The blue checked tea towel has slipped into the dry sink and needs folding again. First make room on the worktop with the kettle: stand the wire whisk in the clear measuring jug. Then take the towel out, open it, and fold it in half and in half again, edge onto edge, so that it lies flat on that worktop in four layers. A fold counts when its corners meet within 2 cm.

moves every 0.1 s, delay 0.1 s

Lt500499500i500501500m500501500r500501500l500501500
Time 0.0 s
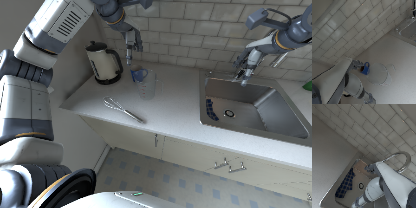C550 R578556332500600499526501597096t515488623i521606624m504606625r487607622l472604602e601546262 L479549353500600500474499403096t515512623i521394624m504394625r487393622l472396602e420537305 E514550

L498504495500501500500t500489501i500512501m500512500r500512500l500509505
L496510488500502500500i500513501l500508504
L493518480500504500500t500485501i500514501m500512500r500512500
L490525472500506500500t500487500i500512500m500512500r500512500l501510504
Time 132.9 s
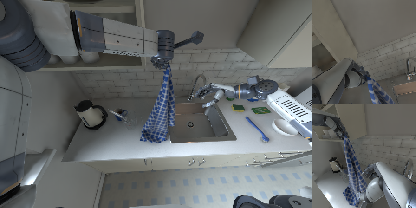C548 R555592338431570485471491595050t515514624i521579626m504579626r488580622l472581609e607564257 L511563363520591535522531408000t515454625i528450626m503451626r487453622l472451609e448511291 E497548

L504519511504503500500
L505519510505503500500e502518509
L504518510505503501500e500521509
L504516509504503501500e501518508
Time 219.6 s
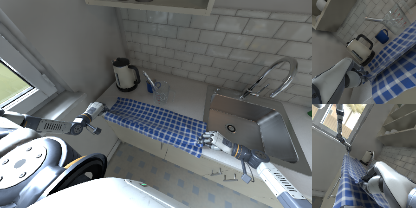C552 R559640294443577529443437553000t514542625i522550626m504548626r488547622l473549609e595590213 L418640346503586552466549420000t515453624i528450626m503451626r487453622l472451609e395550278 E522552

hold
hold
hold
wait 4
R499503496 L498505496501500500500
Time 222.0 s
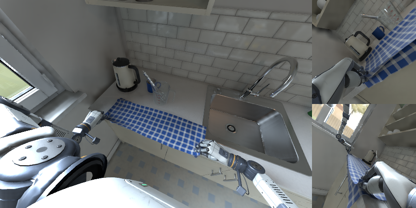C552 R556648286444577530443437553000t514542625i522550626m504548626r488547622l473549609e592592207 L414650338503585552467550420000t515453624i528449626m503451626r487453622l472451609e399556286 E522552

hold
hold
hold
hold
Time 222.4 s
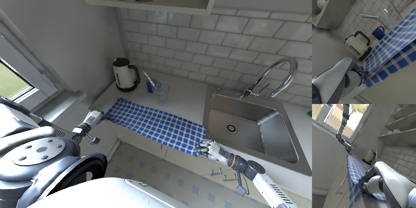C552 R556648286444577530443437553000t514542625i522550626m504548626r488547622l473549609e592592207 L414650338503585552467550420000t515453624i528449626m503451626r487453622l472451609e399556286 E522552

hold
hold
hold
hold
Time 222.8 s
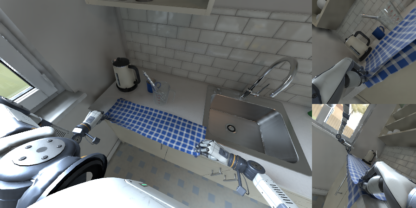C552 R556648286444577530443437553000t514542625i522550626m504548626r488547622l473549609e592592207 L414650338503585552467550420000t515453624i528449626m503451626r487453622l472451609e399556286 E522552

hold
hold
hold
hold
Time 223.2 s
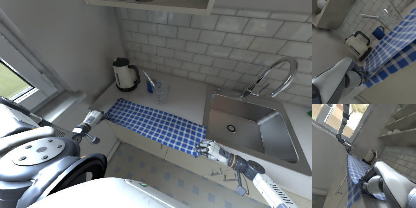C552 R556648286444577530443437553000t514542625i522550626m504548626r488547622l473549609e592592207 L414650338503585552467550420000t515453624i528449626m503451626r487453622l472451609e399556286 E522552

hold
hold
R503492507 L502491506
R505483514 L505481513
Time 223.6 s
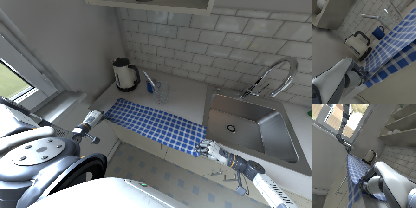C552 R556648286444577530443438553000t514542625i522550626m504548626r488547622l473549609e592592207 L414650338503585552467550420000t515453624i528450626m503451626r487453622l472451609e399556286 E522552

R507475520 L508472519
R508471523499500501500 L509467522501500500500
R509470525498502502500 L510465525504499498500
R509470525497503502500 L510466526506499497500
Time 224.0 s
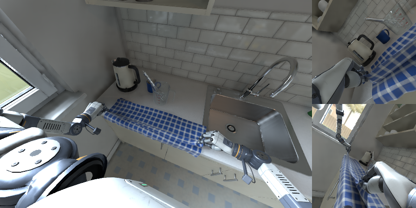C552 R559637295443577529444437554000t514542625i522550626m504548626r488547622l473549609e595589211 L418637347503585553467551421000t515453624i528450626m503451626r487453622l472451609e395549279 E522552

R510470525496504503500 L511467526508500496500
R510471525496505504500 L511468527510500495500
R510472523496505504500 L511469526511499495500
R510470524495505504500e508488514 L511468527511499495500
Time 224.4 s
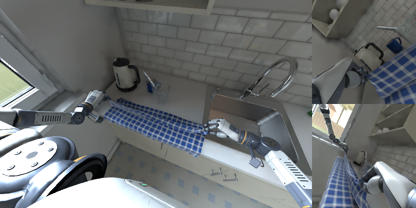C552 R564622307440575529452438562000t514541625i522550626m504548626r488547622l473549609e599585218 L424620361508575565472565429000t515453624i528450626m503451626r487453622l472451609e394547276 E522552

R510469523494505504500 L510467526511500495500
R509468521494506504500 L509466524511500495500
R508467519495506504500 L509464522511499495500
R507465517495506505500 L508463520511499495500
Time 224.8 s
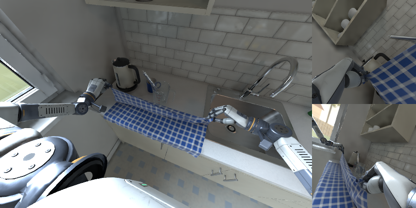C552 R567610316438574527460441570000t514541625i522550626m504548626r488547622l473549609e601581223 L428607371512565575477576439000t515453624i528450626m503452626r487453622l472451609e395548277 E522552

R507462516494507505500 L508462518511499495500
R506462513494506504500 L506462515510499495500
R504465509496505504500e507483505 L504464510508500496500
R502469505497503503500 L502468506505500498500
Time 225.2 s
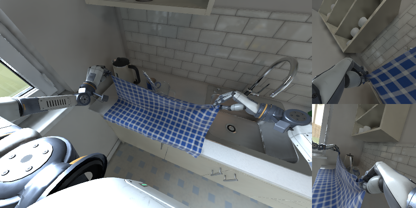C552 R570593322436572527471444578000t514541625i522550626m504548626r488547622l473549609e604575226 L431590378515551584484586451000t515453624i528450626m503452626r487453622l472451609e395548278 E522552

R501472502498502502500 L501471503504500499500
R500473500 L500473500503500499500
R500474498499501500500 L499474498
R499474496 L499473496
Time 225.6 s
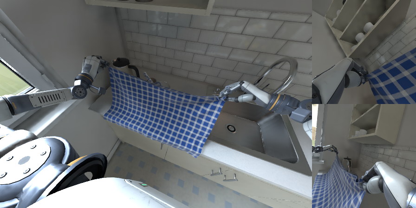C552 R570581323434571527474446580000t514541625i522550626m504548626r488547622l473549609e606569227 L432577379516547587486588455000t515453624i528450626m503452626r487453622l472451609e394546275 E522552

R499474495 L498474495
R499474496 L498474495
R498474496 L499473496
R499478496 L499478497
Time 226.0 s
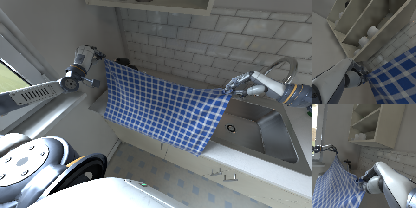C552 R570569321435571527474446580000t514541625i522550626m504548626r488547622l473549609e608565226 L431565378516547587485588455000t515453624i528450626m503452626r487453622l472451609e392544268 E522552

R501497501e501496501 L500497502
R503517507 L503517507
R503526510 L504526509
R503523508 L503523508
